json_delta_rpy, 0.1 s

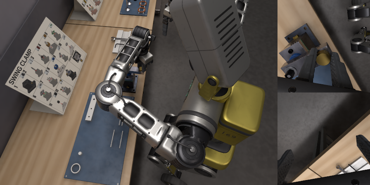R 308 -360 234, 0 0 -100, 25 97 0, 110. L 362 -119 154, -1 0 -100, -90 43 0, 24. Base. Camera 108 393 898, 24 -44 -87, -90 -44 -2

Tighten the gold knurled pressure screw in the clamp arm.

{"left": {"position": {"x": -0.4, "y": 0.2, "z": 0.4}, "rotation": {"roll": 0.2, "pitch": -0.1, "yaw": -11.8}, "grip": 0.00}}
